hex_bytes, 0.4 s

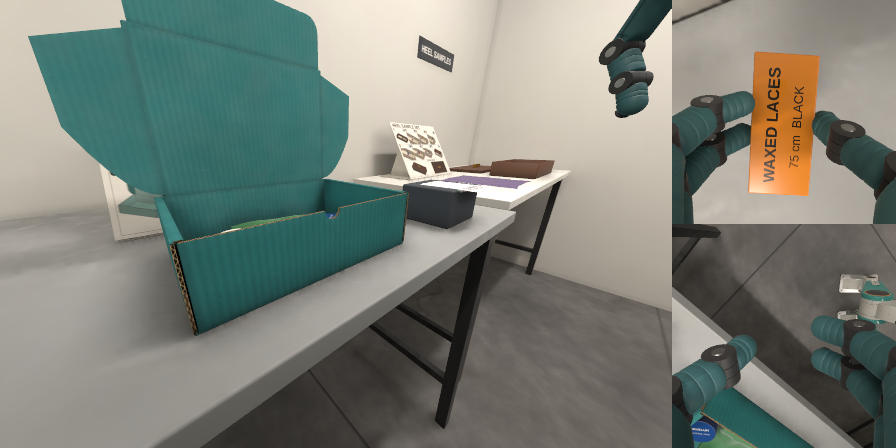R 271 -43 203, 0 100 1, -1 1 -100, 35, tips 0 -26 146, 12 25 146, -12 25 146. L -709 43 303, -9 94 33, 96 0 27, 35, tips 0 26 146, 12 -26 147, -12 -27 147. Base. Head 0 19. Camera 151, 0 33 95, 100 0 0

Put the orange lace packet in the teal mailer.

800800800800800800B908008008008008008008008008007F88317EF800800800D77800800800800800800800800800800800800800800
